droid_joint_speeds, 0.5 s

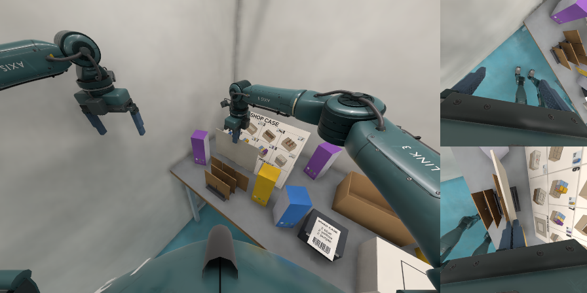R joints 92 7 -103 48 -79 82 -11, 599 -67 251, 0 1 -100, 78 -63 -1, 2. L joints 113 54 -103 93 -76 96 -142, 478 299 386, -1 1 -100, -1 -100 -1, 110. Torso joints 473. Base. Head 0 42. Camera 113 0 648, 74 0 -67, 0 -100 0

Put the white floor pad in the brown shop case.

[0.36, 0.22, 0.11, 0.23, 0.12, 0.33, 0.34, 1.00, 0.00, 0.00, 0.00, 0.00, 0.00, 0.00, 0.00, 0.00, 0.000, 0.000, 0.000, 0.000, 0.00, 0.00]
